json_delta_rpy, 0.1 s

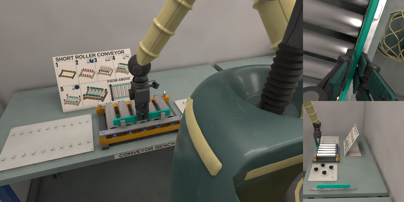R 519 116 116, 0 -1 -100, -100 3 0, 10. Base. Camera -157 282 659, 79 -24 -56, -31 -95 -2

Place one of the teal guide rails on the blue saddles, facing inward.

{"arm": {"position": {"x": -1.4, "y": -0.3, "z": 0.1}, "grip": 0.00}}
